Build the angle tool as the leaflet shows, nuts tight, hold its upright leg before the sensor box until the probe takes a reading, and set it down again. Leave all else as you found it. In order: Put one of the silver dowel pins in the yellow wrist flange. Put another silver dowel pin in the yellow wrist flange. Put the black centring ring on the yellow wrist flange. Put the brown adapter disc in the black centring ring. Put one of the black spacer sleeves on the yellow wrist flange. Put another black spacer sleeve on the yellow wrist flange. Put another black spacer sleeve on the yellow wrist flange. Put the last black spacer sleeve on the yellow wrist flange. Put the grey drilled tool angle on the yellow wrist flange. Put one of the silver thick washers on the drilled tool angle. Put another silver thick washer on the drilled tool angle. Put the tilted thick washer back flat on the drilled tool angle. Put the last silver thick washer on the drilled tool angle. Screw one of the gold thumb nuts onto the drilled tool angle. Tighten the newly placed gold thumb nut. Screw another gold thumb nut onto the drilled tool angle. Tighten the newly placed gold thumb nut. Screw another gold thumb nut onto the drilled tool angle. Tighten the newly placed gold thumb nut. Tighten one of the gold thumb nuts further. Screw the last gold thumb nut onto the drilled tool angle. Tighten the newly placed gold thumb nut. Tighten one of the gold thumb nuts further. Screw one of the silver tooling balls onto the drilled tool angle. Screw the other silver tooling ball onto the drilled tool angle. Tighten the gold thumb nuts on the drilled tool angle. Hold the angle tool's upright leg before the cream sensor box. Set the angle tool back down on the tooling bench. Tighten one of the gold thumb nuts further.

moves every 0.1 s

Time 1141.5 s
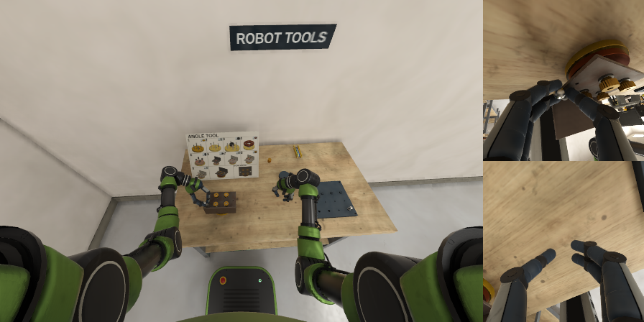C551 R553703349500600500592500461023t500480646i512520647m488520647e556658257 L449706342547576454586475545005t500512646i512489647m488490647e433651278 E500552

hold
Lm500501499
hold
hold
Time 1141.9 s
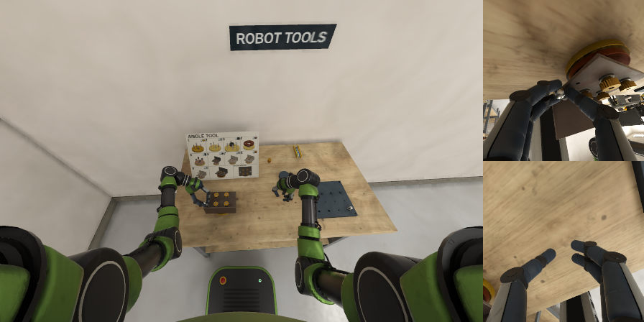C551 R553703349500600500592500461023t500480646i512520647m488520647e556658257 L449706342546576454586474545005t500511646i512489647m488490647e433651278 E500552

hold
hold
hold
hold
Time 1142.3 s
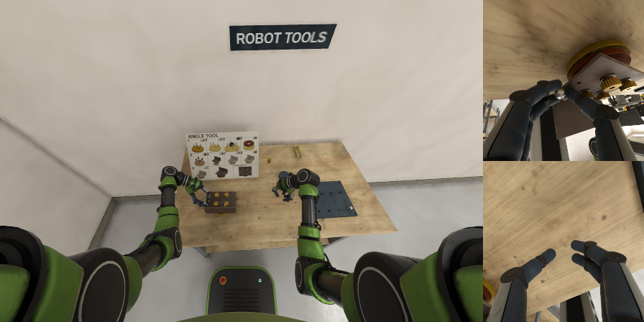C551 R553703349500600500592500461023t500480646i512520647m488520647e556658257 L449706342546576454586474545005t500511646i512489647m488490647e433651278 E500552

L501502499
hold
Lm500501500
hold
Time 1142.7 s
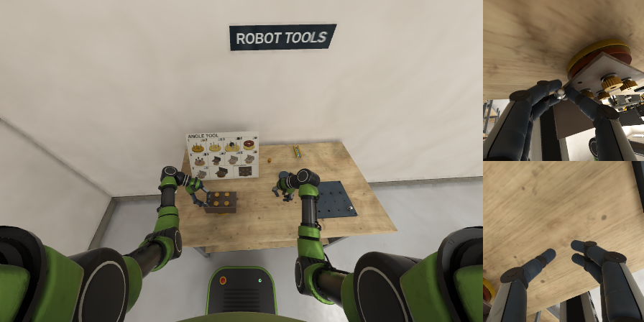C551 R553703349500600500592500461023t500480646i512520647m488520647e556658257 L450706342546576454586474545005t500512646i512489647m488490647e433651278 E500552

hold
hold
hold
hold
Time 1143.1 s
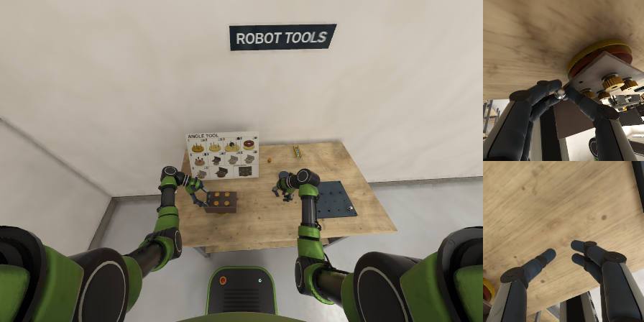C551 R553703349500600500592500461023t500480646i512520647m488520647e556658257 L450706342547576454586474545005t500512646i512489647m488490647e433651278 E500552

hold
hold
hold
hold
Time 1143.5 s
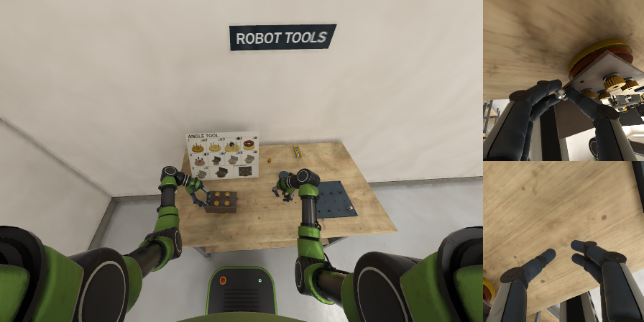C551 R553703349500600500592500461023t500480646i512520647m488520647e556658257 L450706342547576454586474545005t500512646i512489647m488490647e433651278 E500552

hold
Lt500498499
hold
hold
